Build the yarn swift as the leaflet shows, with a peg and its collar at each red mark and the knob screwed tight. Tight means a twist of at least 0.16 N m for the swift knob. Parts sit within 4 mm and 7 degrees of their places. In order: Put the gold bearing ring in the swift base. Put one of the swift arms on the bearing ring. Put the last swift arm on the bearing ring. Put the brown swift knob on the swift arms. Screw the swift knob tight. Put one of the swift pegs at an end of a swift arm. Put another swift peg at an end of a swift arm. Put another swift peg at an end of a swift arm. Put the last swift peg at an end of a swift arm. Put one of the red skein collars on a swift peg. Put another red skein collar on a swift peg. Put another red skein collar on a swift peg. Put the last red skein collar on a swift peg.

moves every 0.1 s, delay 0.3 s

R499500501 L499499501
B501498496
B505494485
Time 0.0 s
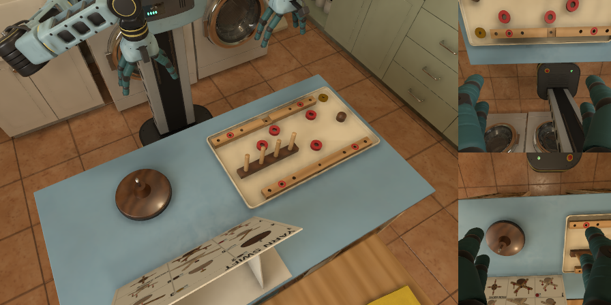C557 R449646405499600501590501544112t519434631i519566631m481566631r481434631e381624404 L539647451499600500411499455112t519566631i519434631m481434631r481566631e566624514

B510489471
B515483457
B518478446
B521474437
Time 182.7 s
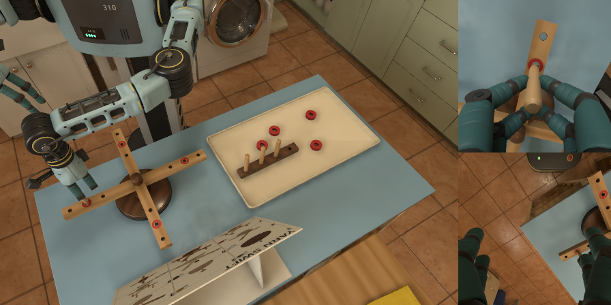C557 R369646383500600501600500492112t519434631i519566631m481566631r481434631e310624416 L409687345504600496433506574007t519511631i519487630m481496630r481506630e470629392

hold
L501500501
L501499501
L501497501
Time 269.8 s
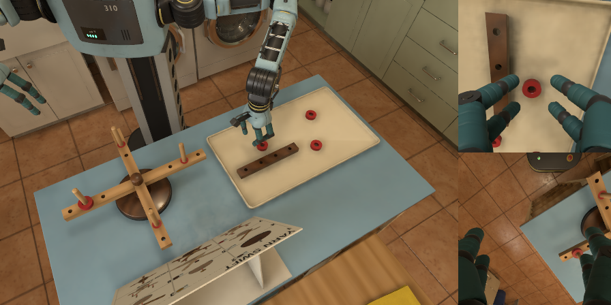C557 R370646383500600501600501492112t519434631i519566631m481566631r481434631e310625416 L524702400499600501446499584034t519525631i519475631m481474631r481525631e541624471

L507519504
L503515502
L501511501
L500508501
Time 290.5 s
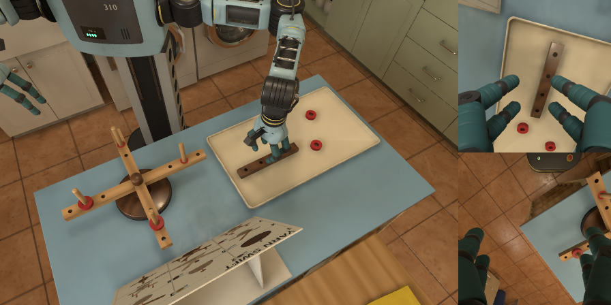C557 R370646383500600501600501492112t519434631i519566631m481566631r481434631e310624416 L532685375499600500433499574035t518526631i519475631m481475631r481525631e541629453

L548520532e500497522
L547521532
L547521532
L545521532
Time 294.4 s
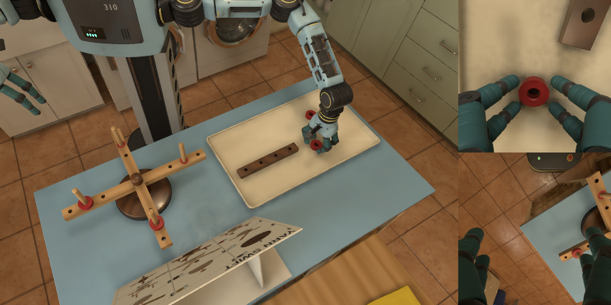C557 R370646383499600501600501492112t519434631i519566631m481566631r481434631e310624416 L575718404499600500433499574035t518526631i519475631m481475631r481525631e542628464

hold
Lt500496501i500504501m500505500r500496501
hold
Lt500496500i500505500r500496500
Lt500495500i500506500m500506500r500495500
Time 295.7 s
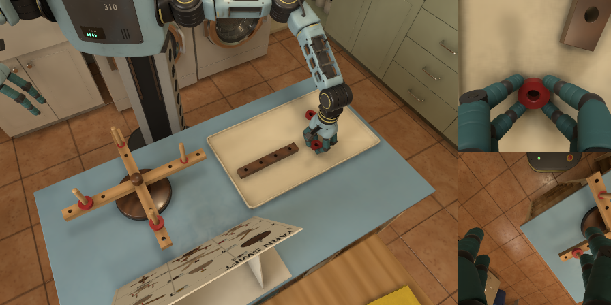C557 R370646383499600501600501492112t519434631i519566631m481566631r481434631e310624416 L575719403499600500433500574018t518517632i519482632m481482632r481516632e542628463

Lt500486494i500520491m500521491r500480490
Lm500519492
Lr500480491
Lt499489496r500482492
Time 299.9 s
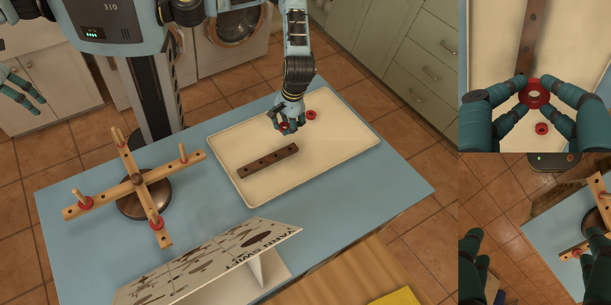C557 R370646383499600501600501492112t519434631i519566631m481566631r481434631e310624416 L542691401500600500433500574013t519513631i519485630m481486631r481514631e539622477

L442479495i502517493m502519491r502481491
L441479495i502517493m502519491r502481491
L440480495i503517493m502519491r502481491
L440480496i503517493m503519491r502481491
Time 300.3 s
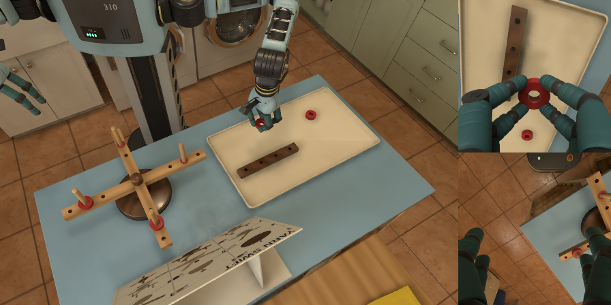C557 R370646383499600501600501492112t519434631i519566631m481566631r481434631e310624416 L522684399500600500433500574012t519513630i519485630m481485631r481514631e540623473

L440480496i503517493m503519491r503481491
L441481497i503517493m503519491r503481491
L442483497i503517493m503519491r503481491
L442486496i503517493m503519491r503481491
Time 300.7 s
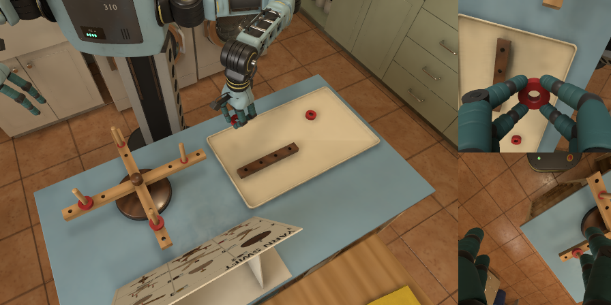C557 R370646383499600501600501492112t519434631i519566631m481566631r481434631e310624416 L503678397500600500433500574012t519513630i519485630m481485631r481514630e541626462

L442489496i503517493m503519491r503481491
L441493496i503517493m503519491r503481491
L440496497i503517493m503519491r503481491e475509437
L439497496i503517493m503519491r503481491
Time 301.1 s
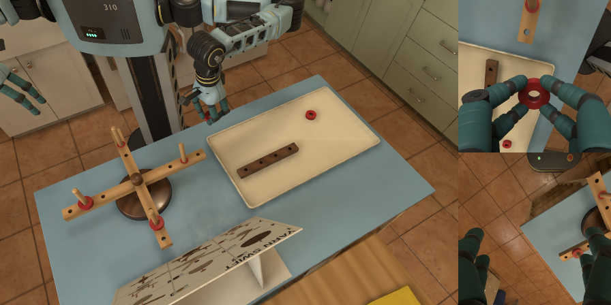C557 R370646383499600501600501492112t519434631i519566631m481566631r481434631e310624416 L485672396500600500433500574012t519513630i519485630m481485631r481514630e540630444

L439498496i503517493m503519491r503481491
L439498495i503517493m503519491r503481491
L439499495i503517493m503519491r503481491
L439500496i503517493m503519491r503481491e452498451
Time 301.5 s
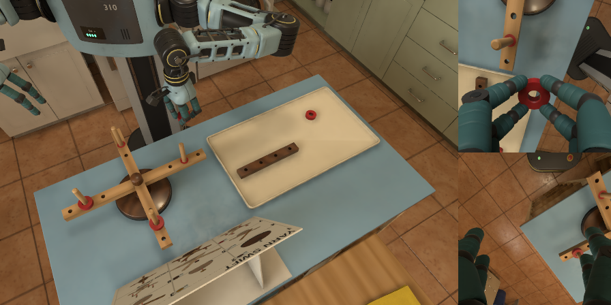C557 R370646383499600501600501492112t519434631i519566631m481566631r481434631e310624416 L466671394500600500433500574012t519513630i519485630m481485631r481514630e531633424

L439500496i503517493m503519491r503481491e452491457
L440501497i503517493m503519491r503481491e450490462
L443502496i503517493m503519491r503481491e452492468
L449503497i503517493m503519491r503481491
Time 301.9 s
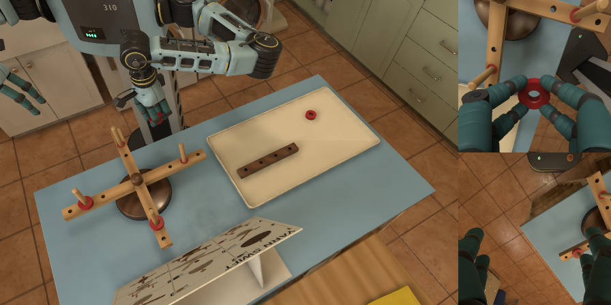C557 R369646383499600501600501492112t519434631i519566631m481566631r481434631e310624416 L449671392500600501433500574012t519513630i519485630m481485631r481513630e520634411

L456504496i503516493m503519491r503481491
L465506498i503516493m503519491r503481491
L474508499i503516493m503519491r503481491
L484508500i503517493m503519491r503481491
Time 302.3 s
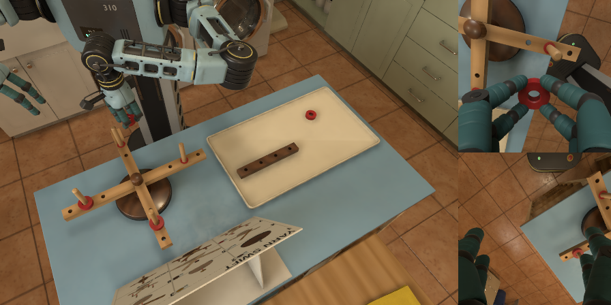C557 R369646383499600501600501492112t519434631i519566631m481566631r481434631e310624416 L430672391500600501433500574012t519513630i519485630m481485631r481513630e504631400

L491508501i503517493m503519491r503481491
L496506501i503516493m503519491r503481491
L498504501i503516493m503519491r503481491
L500503501i504516493m503519491r503481491
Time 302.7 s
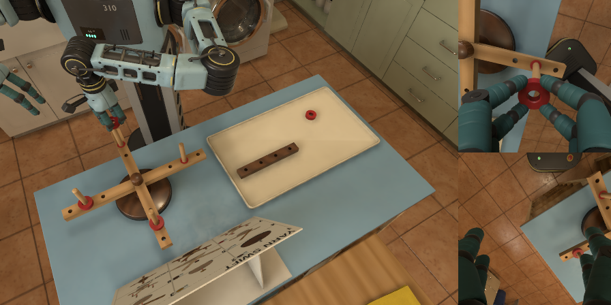C557 R369646383500600501600501492112t519434631i519566631m481566631r481434631e310624416 L420674390500600500433500574012t519513630i519485630m481485631r481513630e495632396

Li504516493m503519491r503481491
Li504516493m504519491r503481491
Li504516493m504519491r504481491
Li504516494m504519492r504481491
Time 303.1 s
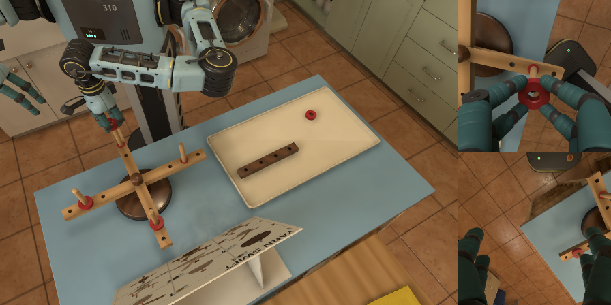C557 R369646383500600501600501492112t519434631i519566631m481566631r481434631e310624416 L419676390499600500433499574012t519513630i519485630m481485631r481513630e495632396

Li504516494m504519492r504481491
L500499501i504516493m504519491r504481491
Lt498490496i504517493m504520491r504481491
Li504517493m504520491r504481491
L501500501i504517493m504520491r504481491
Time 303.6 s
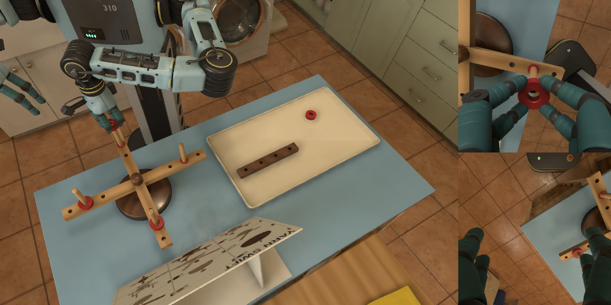C557 R369646383500600501600501492112t519434631i519566631m481566631r481434631e310624416 L419676390499600500433499574013t519513630i519484631m481485631r481513630e495632396

Li504517493m504520491r504481491
L502502501i504517493m504520491r504481491
L502503501i504517493m504520491r504481491
L501504501i504517493m504520491r504481491
L500505501i504517493m504520491r504481491
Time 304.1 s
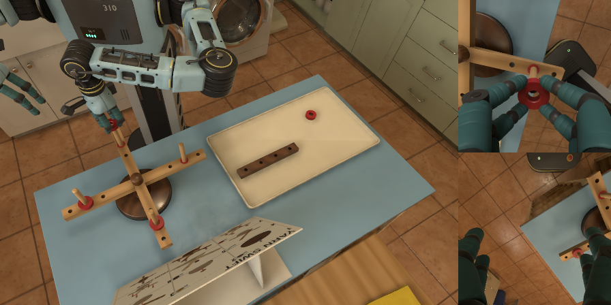C557 R369646383500600501600501492112t519434631i519566631m481566631r481434631e310624416 L419676390499600500433499574013t519513630i519484631m481485631r481513630e495632396

L500505501i504517493m504520491r504481491
L500505501i504517493m504520491r504481491
L501505501i504517493m504520491r504481491
L501505501i504517493m504520491r504481491
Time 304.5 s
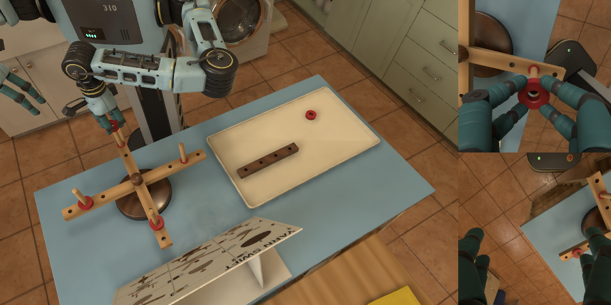C557 R369646383500600501600501492112t519434631i519566631m481566631r481434631e310624416 L419677390499600500433499574013t519513630i519484631m481485631r481513630e495633396

L501505501i504517493m504520491r504481491
L501504501i504517493m504520491r504481491
L501504501i504517493m504520491r504481491
Li504517493m504520491r504481491
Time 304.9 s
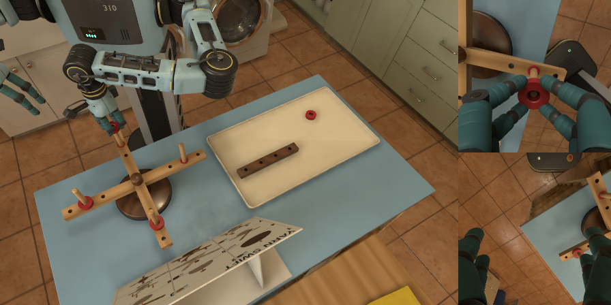C557 R369646383500600501600501492112t519434631i519566631m481566631r481434631e310624416 L420679390499600500433499574013t519513630i519484631m481485631r481513630e495634396

Li504517493m504520491r504481491
Li504517493m504520491r504481491
Li504517493m504520491r504481491
Li504517493m504520491r504481491
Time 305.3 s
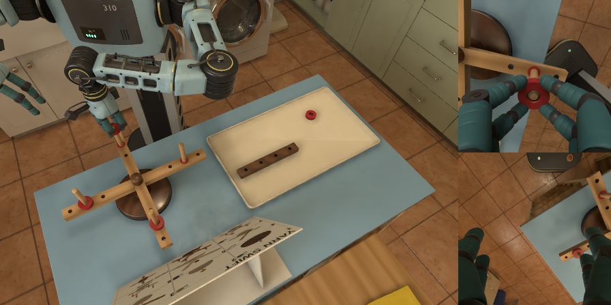C557 R369646383500600501600501492112t519434631i519566631m481566631r481434631e310624416 L420680390499600500433499574013t519513630i519484631m481485631r481513630e495635396

Li504517493m504520491r504481491
Li504517493m504520491r504481491
Li504517493m504520491r504481491
Li505517493m504520491r504481491
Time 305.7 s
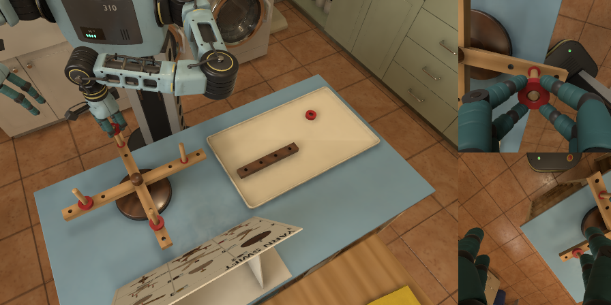C557 R369646383500600501600501492112t519434631i519566631m481566631r481434631e310624416 L420681390499600500433499574013t519513630i519484631m481485631r481513630e495635396

L501500501i505517493m504520491r504481491
Li505517493m504520491r504481491
Li505517493m504520491r504481491
L501500502i505517493m504520491r504481491
Li505517493m505520491r504481491
Li505517493m505520491r504481491
L501500501i505517493m505520491r505481491
Li505517493m505520491r505481491
L501501501i505517493m505520491r505481491
L501503501i505517493m505520491r505481491
L500507501i505517493m505520490r505482491
L500512501i505517493m505520490r505482491
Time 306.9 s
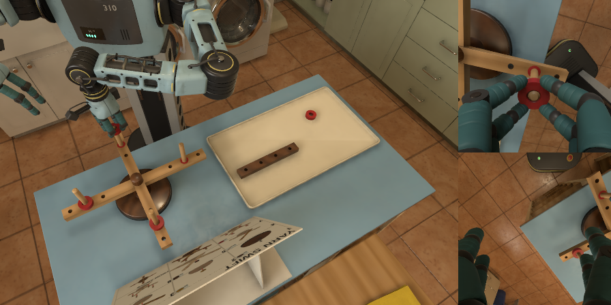C557 R369646383500600501600501492112t519434631i519566631m481566631r481434631e310624416 L420681390499600500433499574013t519513630i519484631m481485631r481513630e496635397

L500516501i505517493m505520490r505482491
L501519501i505517493m505520491r505482491
L501520501i505517493m505520491r505482491
L501520501i505517493m505520491r505482491
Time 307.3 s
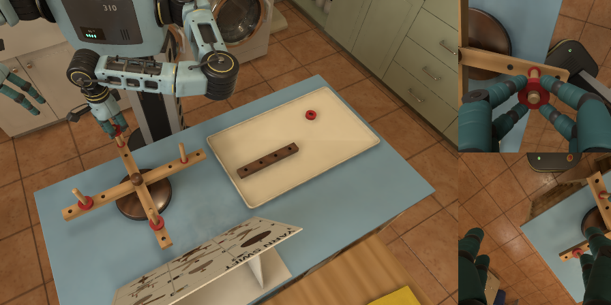C557 R369646383500600501600501492112t519434631i519566631m481566631r481434631e310624416 L420683390499600500433499574013t519513630i519484631m481485631r481513630e496636397

L501520501i505517493m505520491r505482491
L500520501i505517493m505520491r505482491
L500518501i505517493m505520491r505482491
L500515501i505517493m505520491r505482492
